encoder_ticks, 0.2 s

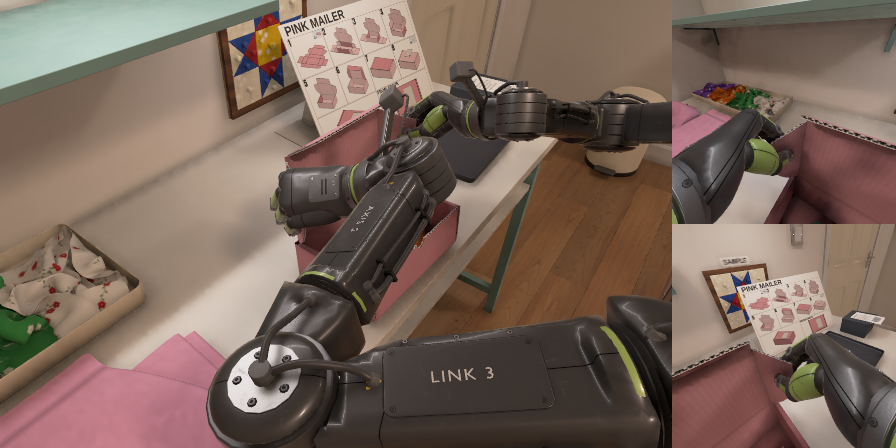R joints 53 33 -61 123 2 -102 124, 535 -121 172, 64 32 -70, 58 -80 16, 0, tips 18 42 122, 24 55 125, 5 53 124, -12 51 121, -28 52 109. L joints 72 41 -78 122 19 -97 131, 539 141 172, 55 -29 -78, -64 -75 -17, 0, tips 18 -42 123, 23 -56 127, 4 -52 125, -12 -48 121, -28 -49 109. Torso joints 341. Base. Camera 135 528 596, 50 -58 -64, -76 -65 0
2656,2418,1352,3450,2070,886,3460,0,18,42,122,24,55,125,5,53,124,-12,51,121,-28,52,109,2869,2510,1158,3438,2265,943,3535,0,18,-42,123,23,-56,127,4,-52,125,-12,-48,121,-28,-49,109,341,0,0,2048

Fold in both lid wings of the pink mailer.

2637,2411,1321,3466,2008,882,3483,0,18,62,112,19,38,117,4,49,122,-12,48,119,-28,53,109,2853,2495,1137,3461,2208,912,3563,0,16,-65,112,19,-33,117,4,-47,123,-12,-47,120,-27,-50,109,341,0,0,2048
